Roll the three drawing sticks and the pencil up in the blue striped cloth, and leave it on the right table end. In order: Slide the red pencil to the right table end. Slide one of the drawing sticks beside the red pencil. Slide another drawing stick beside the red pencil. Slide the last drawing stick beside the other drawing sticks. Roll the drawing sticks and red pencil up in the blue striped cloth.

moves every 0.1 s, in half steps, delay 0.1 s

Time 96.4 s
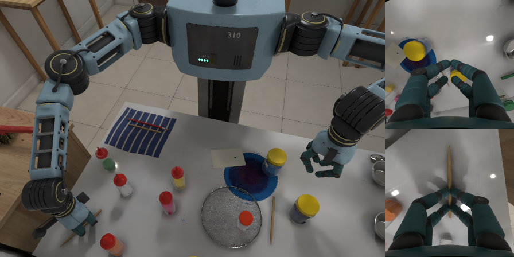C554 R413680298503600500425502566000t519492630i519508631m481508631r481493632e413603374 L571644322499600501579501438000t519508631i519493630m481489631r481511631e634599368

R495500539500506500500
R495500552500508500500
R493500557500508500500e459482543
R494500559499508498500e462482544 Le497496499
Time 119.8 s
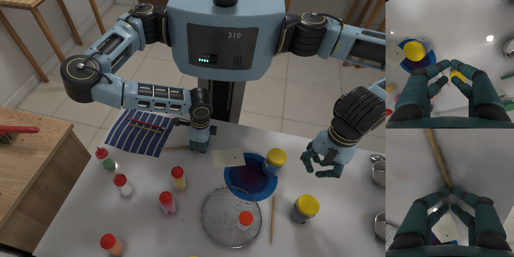C554 R497680361500600497525503597005t519493631i519514631m481509631r481490631e426601364 L571644322499600501579501438000t519508631i519493630m481489631r481511631e634599368

R499502503500502500500
R499500503r500500499
Rt499500500i500498500r500499500
Rt499501501i500498501m500500501
R499494503500498500500
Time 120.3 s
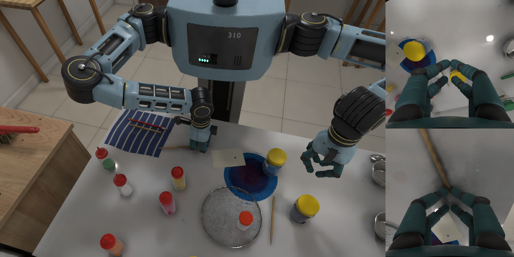C554 R497680362500600497528502596004t519490631i519510631m481510631r481491630e426601364 L571644322499600501579501438000t519508631i519493630m481489631r481511631e634599368

R497486504500494500500
R489486505499486498500t500502500
R481488507499476498500t501501499i500500499
R477494507500468500500t501500499i500501499
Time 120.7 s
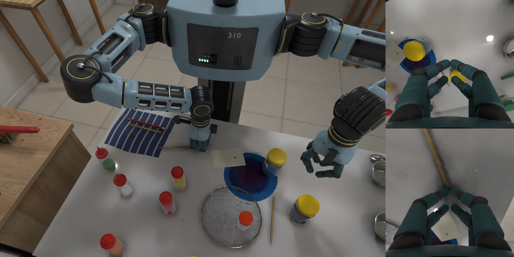C554 R497679362500600497525502597001t518491632i519508632m481510631r481491631e426600364 L571644321499600501579501438000t519508631i519493630m481489631r481511631e634599368

R477496507500462500500
R481500507500462500500t500499500
R485500506500468500500
R489500505500478500500
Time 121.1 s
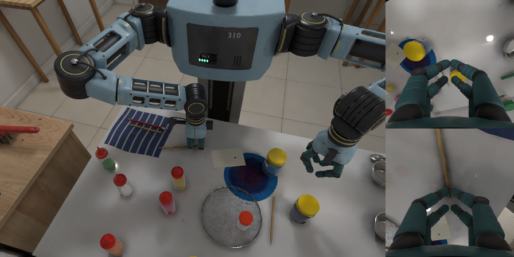C554 R494678363502600497503503600002t519491631i519509631m481510631r481491631e422599367 L571644321499600501579501438000t519508631i519493630m481489631r481511631e634599368

R495500503500488500500
hold
hold
hold
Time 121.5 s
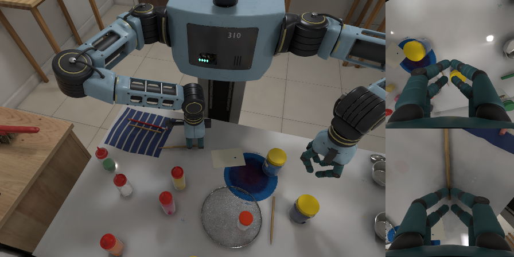C554 R493678363502600498495502600002t519491631i519509631m481510631r481491631e421599367 L571644322499600501579501438000t519508631i519493630m481489631r481511631e634599368

Rt500498500i500502500m500497499r500503500
hold
hold
Rm500498499
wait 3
Rr500501499
hold
hold
R499504503
R499508503
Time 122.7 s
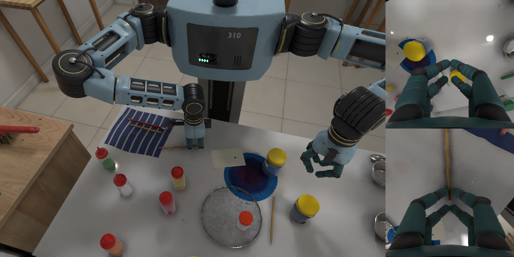C554 R493678363502600498495502600006t519489631i519511631m481507630r481493630e421599367 L571644321499600501579501438000t519508631i519493630m481489631r481511631e634599368

R499510503
R499510503
hold
hold
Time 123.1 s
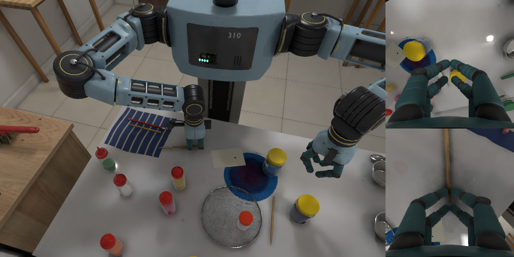C554 R493679363502600498495502600006t519489631i519511631m481507630r481493630e422600367 L571644321499600501579501438000t519508631i519493630m481489631r481511631e634599368

hold
hold
R492500502
R487500502
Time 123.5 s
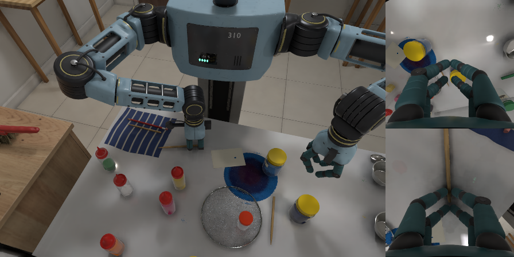C554 R493680363502600498495502600006t519489631i519511631m481507630r481493630e421600367 L571644321499600501579501438000t519508631i519493630m481489631r481511631e634599368

R481502503500504500500
R478502505500510500500
R479500506500516500500
R481500507500524500500e483496511
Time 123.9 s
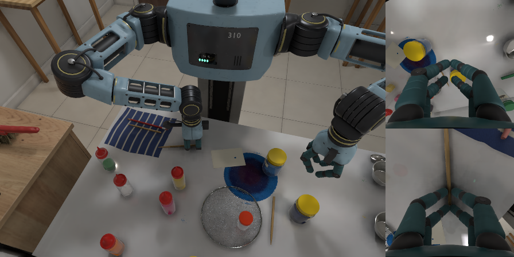C554 R491680364502600498497502600006t519489631i519511631m481507630r481493630e419600368 L571644321499600501579501438000t519508631i519493630m481489631r481511631e634599368

R484500508500528500500
R486500507500530500500
R486500507500528500500
R486500507500528500500
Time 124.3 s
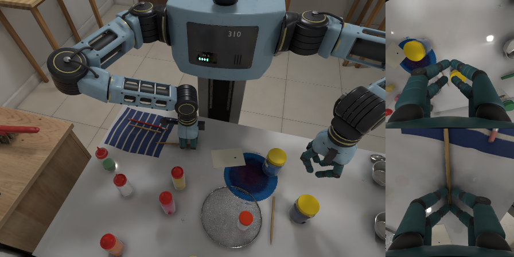C554 R488680365501600498512502599006t519489631i519511631m481507630r481493630e417599370 L571644321499600501579501438000t519508631i519493630m481489631r481511631e634598368

R486500507500526500500
R482500509500524500500t500499500
R478500509
R471498510
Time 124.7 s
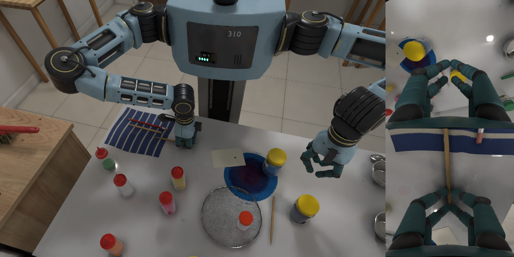C554 R485680366501600497527502596006t519489631i519511631m481507630r481493630e414600372 L571644321499600501579501438000t519508631i519493630m481489631r481511631e634598368

R468498512
R466498513
R466500513500498500500t500501500
R466500513
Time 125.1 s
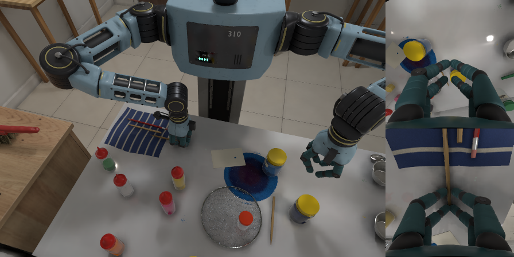C554 R480680368501600497530502595007t519488631i519511631m481507630r481493630e409600377 L571644321499600501579501438000t519508631i519493630m481489631r481511631e634598368

R466498513
R465496511
R465496511
R467496510e480490531
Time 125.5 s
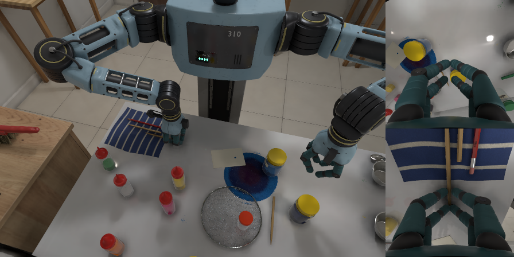C554 R474680369501600497529502596006t519489631i519511631m481507630r481493630e404599383 L571644321499600501579501438000t519508631i519493630m481489631r481511631e634598368

R475498508 Le498506496
R485498506501500502500
R493500504
hold
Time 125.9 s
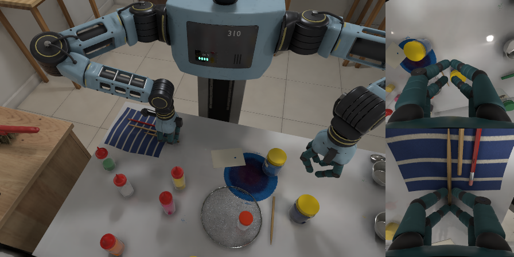C554 R470679371501600497529502596006t519489631i519511631m481507630r481493630e401599388 L571644322499600501579501438000t519508631i519493630m481489631r481511631e634599368

hold
hold
R502496499
R507492496498498501500
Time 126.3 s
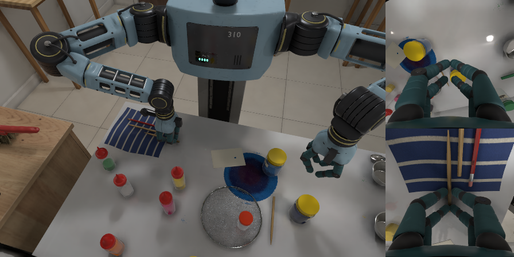C554 R470679371501600498529502596006t519489631i519511631m481507630r481493630e401599388 L571644321499600501579501438000t519508631i519493630m481489631r481511631e634599368

R520490494e519490475
R532492493e528494463
R529496494e525496469 Le501500497
Re513498482
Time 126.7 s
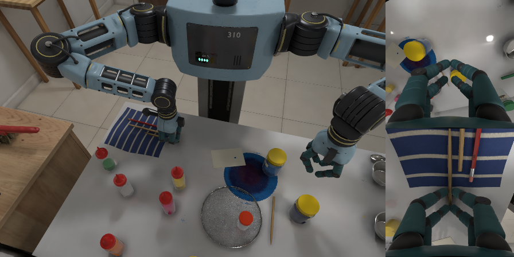C554 R472678370500600497529503596006t519489631i519511631m481507630r481493630e403598384 L571644322499600501579501438000t519508631i519493630m481489631r481511631e634599368

hold
R501500502
hold
hold
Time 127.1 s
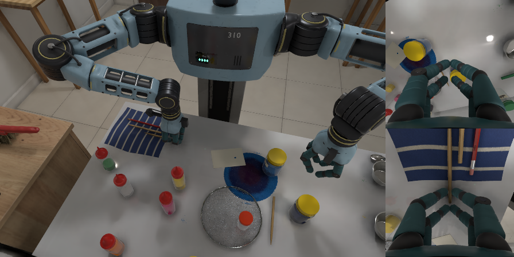C554 R474678369500600497528503596006t519489631i519511631m481507630r481493630e405598382 L571644322499600501579501438000t519508631i519493630m481489631r481511631e634599368

L501498502
R498502501e500496500 L499490503e498492496
Re501492497 L499480503e499484498
Re504488494 L498470501e498472496
Re505482493 L498462501e499462498
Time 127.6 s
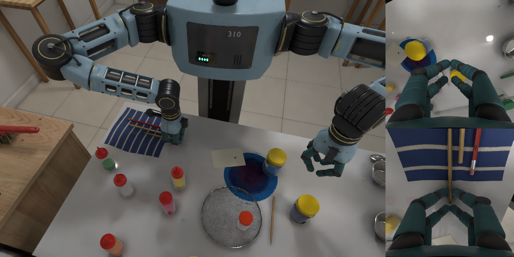C554 R474678369500600497528502596006t519489631i519511631m481507630r481493630e405597382 L571642322499600501579501438000t519508631i519493630m481489631r481511631e634598368

Re507478492 L499456503e499456498
Re507476492 L499454503e499454498
Re507478492 L499454503e499456498
R501498502e505478493 L499458503e498460501
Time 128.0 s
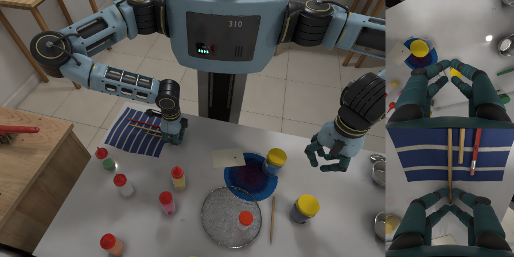C554 R474678369500600497529502596006t519489631i519511631m481507630r481493630e406594380 L571635321499600501579501438000t519508631i519493630m481489631r481511631e634591368

Re506482495 L499466503e499466498
R499496503 L501474502e497474499
L501484502
hold
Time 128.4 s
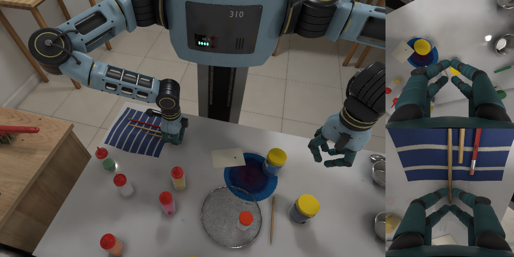C554 R474678369500600497528503596006t519489631i519511631m481507630r481493630e408591379 L571630321499600501579501438000t519508631i519493630m481489631r481511631e634584368

hold
hold
R501504502
R501508502
R501512502
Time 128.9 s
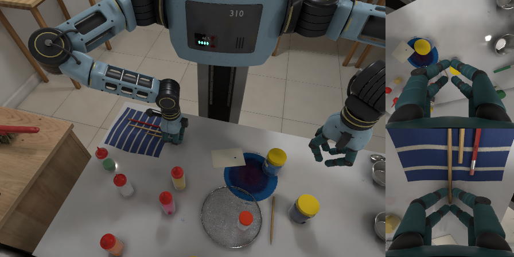C554 R474678369500600497529503596006t519489631i519511631m481507630r481493630e408591379 L571630321499600501579501438000t519508631i519493630m481489631r481511631e634584368

R499512503
R495508503
R490504503
R483500506
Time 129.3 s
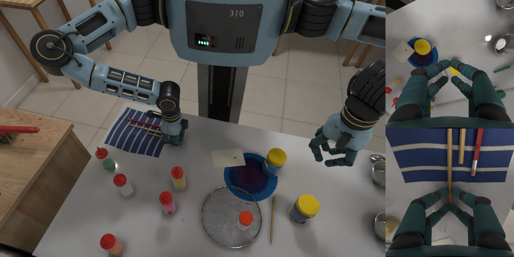C554 R474680369500600497528503596006t519489631i519511631m481507630r481493630e408592379 L571629321499600501579501438000t519508631i519493630m481489631r481511631e634584368

R479498506t500499500
R475498508
R475500508
R475500508
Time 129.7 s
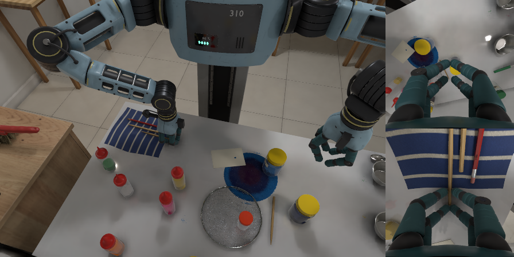C554 R471680370500600497528503596006t519489631i519511631m481507630r481493630e405591382 L571629321499600501579501438000t519508631i519493630m481489631r481511631e634584368

R475500508
R478500509e480508531
R483500506e482512527
R488500504
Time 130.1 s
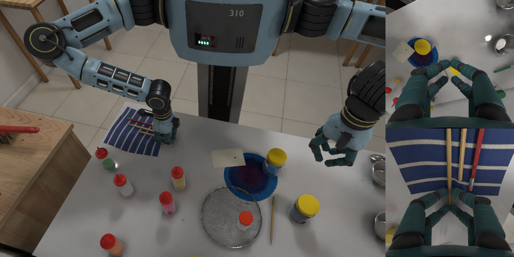C554 R467680371500600497529503596006t519489631i519511631m481507630r481493630e402591386 L571629321499600501579501438000t519508631i519493630m481489631r481511631e634584368

hold
hold
R499500503
hold
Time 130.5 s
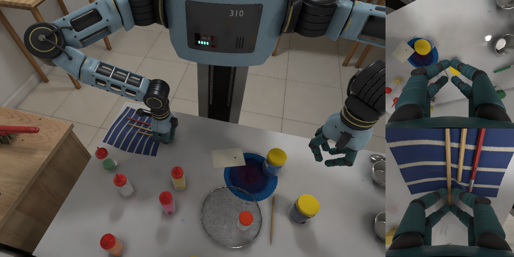C554 R466680371500600497529503596006t519489631i519511631m481507630r481493630e401592389 L571629321499600501579501438000t519508631i519493630m481489631r481511631e634584368

hold
hold
hold
hold
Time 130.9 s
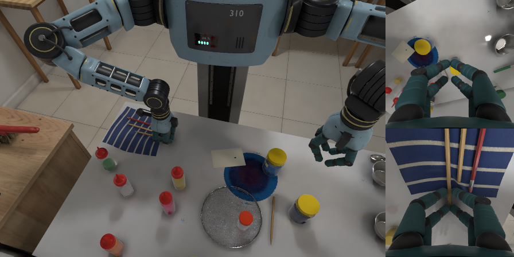C554 R466680371500600497529503596006t519489631i519511631m481507630r481493630e401592389 L571629322499600501579501438000t519508631i519493630m481489631r481511631e634584368

hold
hold
hold
hold
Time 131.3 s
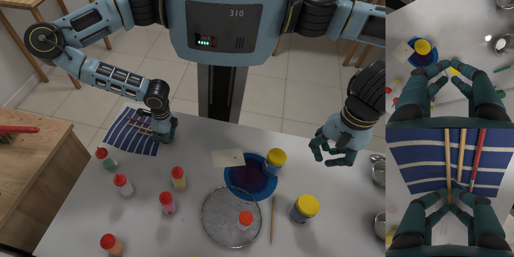C554 R466680371500600497529503596006t519489631i519511631m481507630r481493630e401592389 L571629321499600501579501438000t519508631i519493630m481489631r481511631e634584368

hold
hold
R503500501
R506502499
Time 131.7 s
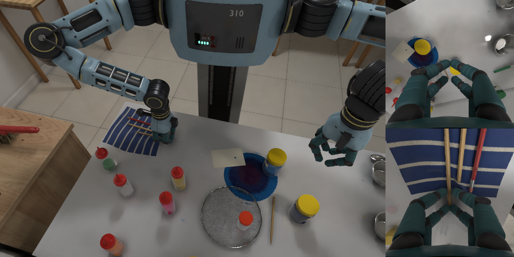C554 R466680371500600497529503596006t519489631i519511631m481507630r481493630e401592389 L571629321499600501579501438000t519508631i519493630m481489631r481511631e634584368

R511502499
R514502497t500501501
R519502497i500501501
R521502496
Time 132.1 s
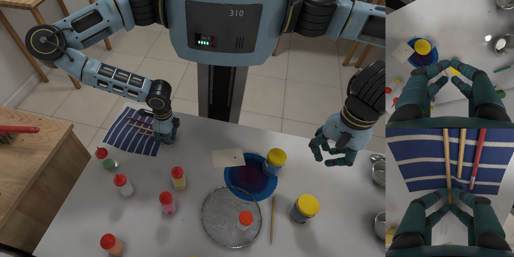C554 R468680371500600497529503596005t519490631i519511631m481507630r481493630e402593387 L571629322499600501579501438000t519508631i519493630m481489631r481511631e634584368

R517502498
R513504498t499498501i500501501
Rt499496500
Rt499495500i500502501
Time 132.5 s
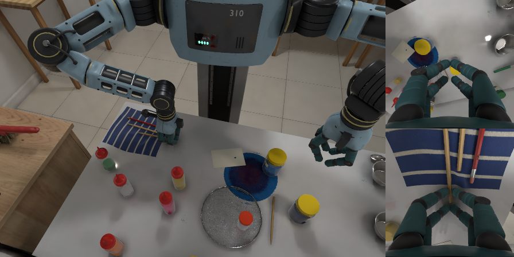C554 R470680370500600497528503596004t519490631i519511631m481507630r481493630e404593384 L571629322499600501579501438000t519508631i519493630m481489631r481511631e634584368

Rt499494500 L498498501
Rt500496500i500503501
hold
hold
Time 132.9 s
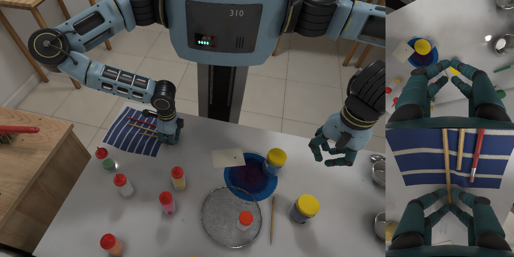C554 R471680370500600497528502596009t518485631i519510631m481507630r481493630e404594384 L571629321499600501579501438000t519508631i519493630m481489631r481511631e634584368

R501500502501500506500
R501498502505500513500
R501494502506500520500t501504500i500501500
R499492503506500520500
R495494503504502516500
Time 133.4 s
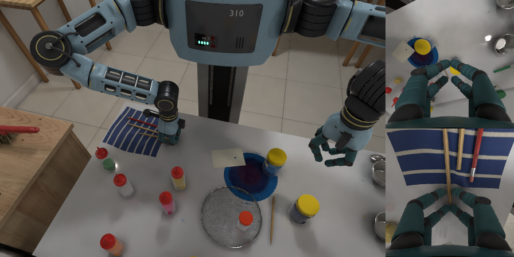C554 R471680370494600500528502596011t518485631i519512632m481507630r481493630e407594380 L571629321499600501579501438000t519508631i519493630m481489631r481511631e634584368

R488496504i500499500
R480498506
R475500508
R471500510
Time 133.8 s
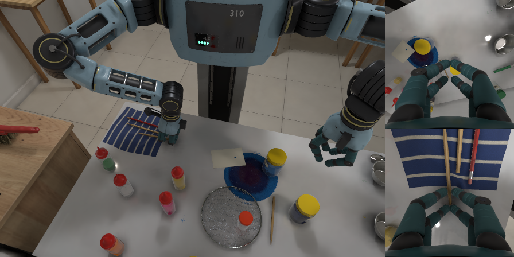C554 R469679370487599501529502596006t519489631i519511631m481507630r481493630e409594378 L571629321499600501579501438000t519508631i519493630m481489631r481511631e634584368

R468500512e477488525
R468500512e477486525
R467500510
R473500509
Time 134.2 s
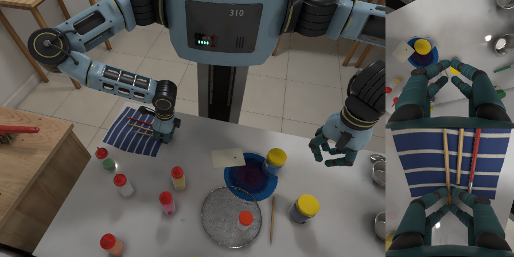C554 R464679372487599501529502596006t519489631i519511631m481507630r481493630e405592383 L571629321499600501579501438000t519508631i519493630m481489631r481511631e634584368

R479498506
hold
R493500504
hold
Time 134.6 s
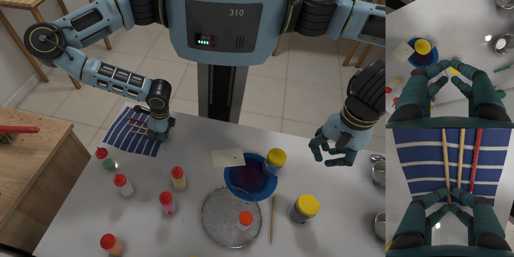C554 R460679373487599501529502596006t519489631i519511631m481507630r481493630e402591386 L571629321499600501579501438000t519508631i519493630m481489631r481511631e634584368

hold
hold
hold
R496500502r500502500
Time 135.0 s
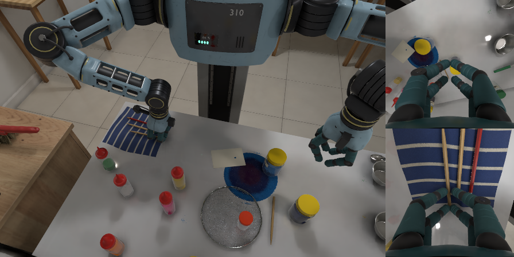C554 R460679373487599501529502596006t519489631i519511631m481507630r481493630e402591387 L571629321499600501579501438000t519508631i519493630m481489631r481511631e634584368

R493498504r500503500
R487498505
R481498507r500503499e482506527
R480500508r500501499e481512532
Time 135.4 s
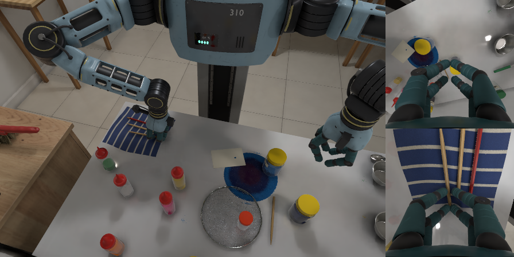C554 R459679373487599501529502596006t519489631i519511631m481507630r481494630e401591388 L571629321499600501579501438000t519508631i519493630m481489631r481511631e634584368

R480500508r500499499e481510532
R477500507m500498499r500498500
R479500506r500497500
R480500506m500499500r500499501
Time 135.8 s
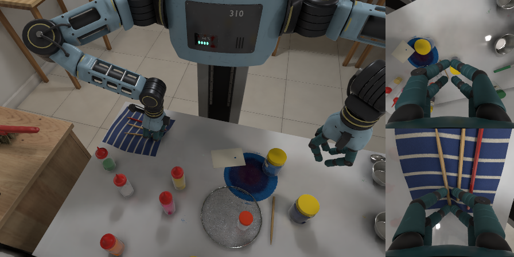C554 R456679374487599501529502596006t519489631i519511631m481507630r481494630e398592393 L571629321499600501579501438000t519508631i519493630m481489631r481511631e634584368

R485500506e489506523
Rm500501500
hold
hold
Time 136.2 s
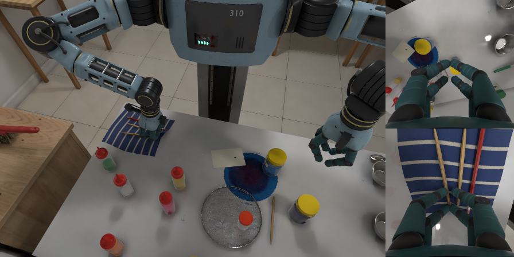C554 R453679375487599502529502596006t519489631i519511631m481506630r481493630e396592397 L571629321499600501579501438000t519508631i519493630m481489631r481511631e634584368

Rr500501499
hold
hold
hold
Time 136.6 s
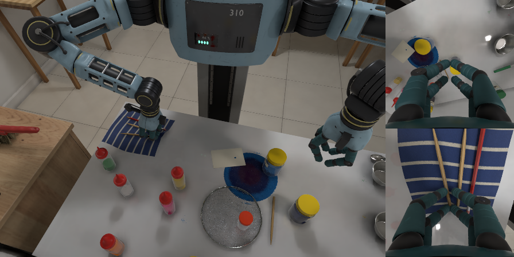C554 R453679375487599501529502596006t519489631i519511631m481507630r481493630e396593397 L571629321499600501579501438000t519508631i519493630m481489631r481511631e634584368

hold
hold
hold
hold
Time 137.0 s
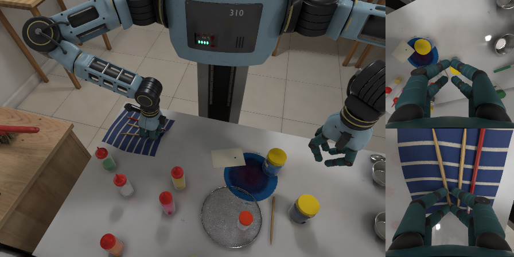C554 R453679375487599501529502596006t519489631i519511631m481507630r481493630e396593397 L571629321499600501579501438000t519508631i519493630m481489631r481511631e634584368

R504500500
R509502500
R509504500
R506506499
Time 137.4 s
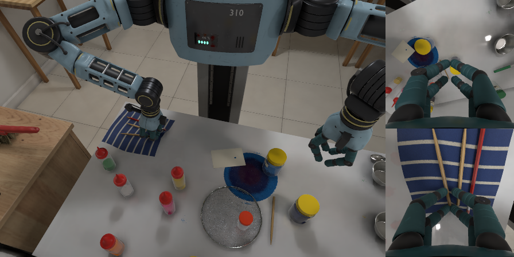C554 R453679375487599501529502596006t519489631i519511631m481507630r481493630e397593396 L571629321499600501579501438000t519508631i519493630m481489631r481511631e634584368

R506504499
R506502499
R511502499
R514502497
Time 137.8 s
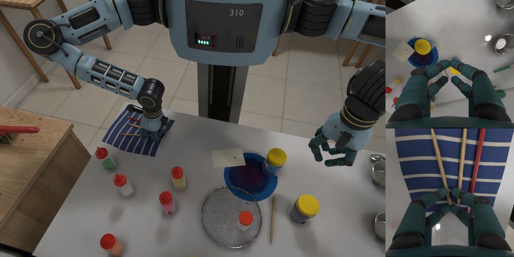C554 R455679375487599501529502596006t519489631i519511631m481507630r481493630e397593395 L571629321499600501579501438000t519508631i519493630m481489631r481511631e634584368

R519502497
R519502497
R517502498
R513502498
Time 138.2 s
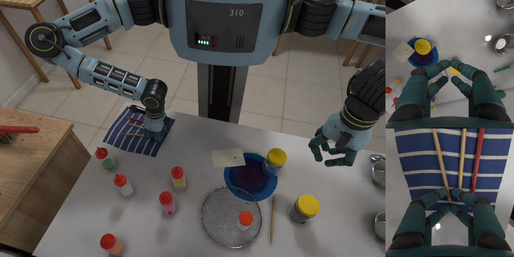C554 R457679374487599501529502596006t519489631i519511631m481507630r481493630e399594392 L571629321499600501579501438000t519508631i519493630m481489631r481511631e634584368

hold
hold
hold
hold
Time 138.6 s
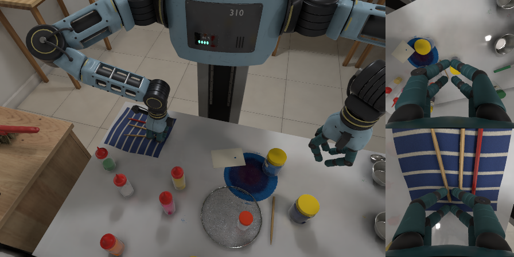C554 R459679373487599501529502596006t519489631i519511631m481507630r481493630e400595390 L571629321499600501579501438000t519508631i519493630m481489631r481511631e634584368

hold
R501488502 L491508491500496500500t500519497i500477497m500478495r500523495
R500472500 L480516479500492500500t500531491i500468492m500472491r500528491
R499450494499498498500m500499500r500501500 L462530461500484500500r500525491
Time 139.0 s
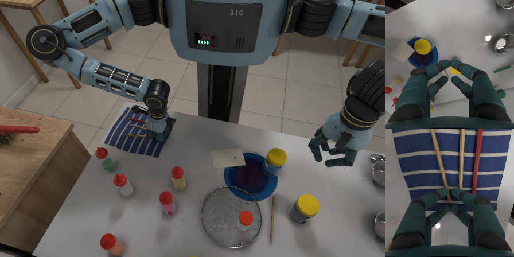C554 R459679373487599501529502596006t519489631i519511631m481507630r481493630e400595390 L571630321499600501579501439005t519511631i519490630m481486631r481514631e634584367

R499436485497498495500 L451538449500480500500t500515491i500484491m500487491r500512491
R496426475498498492500 L441546442498476501500t500501492i500497492m500498492r500502492
R493422470497498490500r500501500e481460530 L440548441498476501500t500495493i500503493m500504493r500496493
R494420467497496490500e482458527 L439548439497476499500t500493494i500506494m500506494r500494494
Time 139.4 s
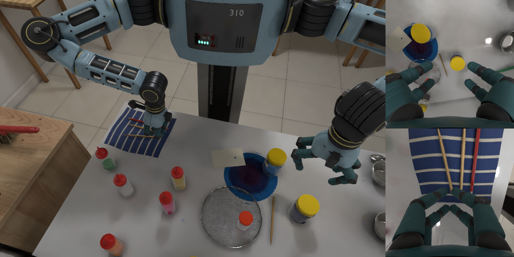C554 R459670371489599500528503596006t519489631i519511631m481507630r481493630e398590393 L564636313499600502585502447057t519537620i519464621m481463621r481536620e627586359

R496418466496496488500 L441546433497474499500t500493494i500506494m500507494r500493494
R496420466496496488500 L442548435497474499500i500506495
R496424466499498489500 L445552436498476501500t500496497i500504496m500504496r500496496
R496434471498498492500 L450560442496480502500t500497497i500503497m500503497r500497497
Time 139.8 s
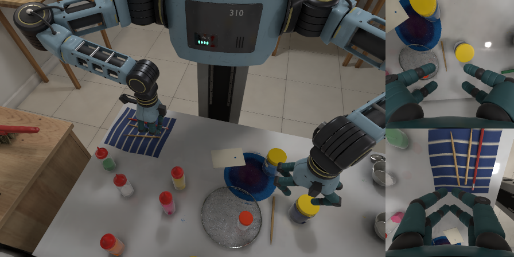C554 R458655364497600498526503596006t519489631i519511631m481507630r481493630e395583400 L553645300500600502592501462041t519528612i519471613m481471613r481529613e614589347

R497448477498498492500 L458564449496484502500i500503497
R497466486 L473562464t500497498i500503498m500503498r500497498
L483554480t500496499i500503498m500503498r500497498
R500494500 L491536491t500496500i500504499m500503499r500497499
